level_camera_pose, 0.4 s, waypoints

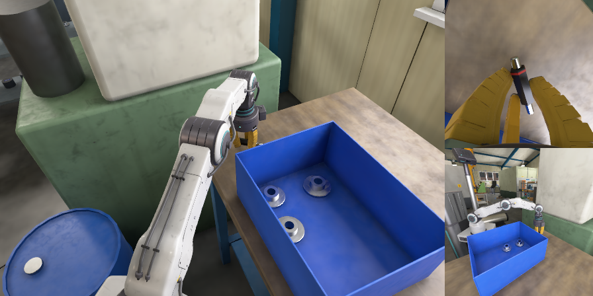R 30 688 731, 3 100 9, 32 -9 94, 28. Camera 1608, -4 69 72, 100 6 0
R508672433503600509532491594028

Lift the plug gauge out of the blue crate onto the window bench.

R508676433503600509532490594004
